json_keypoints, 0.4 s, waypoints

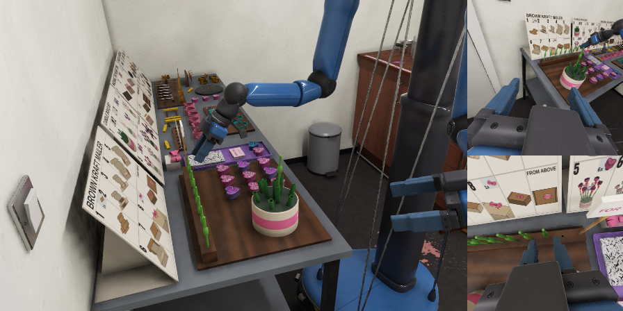R 604 -269 139, 60 -13 -79, -21 -98 0, 32. L 461 333 256, 60 -72 -35, -77 -64 0, 94. Base. Camera 957 647 660, -41 -78 -48, -87 49 -6
{"right": {"points": [532.0, -253.6, 233.5, 609.4, -243.6, 138.8, 598.7, -294.2, 138.8]}, "left": {"points": [389.2, 419.4, 297.6, 417.6, 296.3, 256.3, 505.0, 369.5, 255.9]}, "base": [0.0, 0.0, 0.000]}

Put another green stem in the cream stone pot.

{"right": {"points": [562.5, -261.1, 192.1, 639.8, -251.1, 97.3, 629.2, -301.7, 97.5]}, "left": {"points": [388.9, 419.5, 297.6, 417.3, 296.5, 256.4, 504.8, 369.6, 256.0]}}
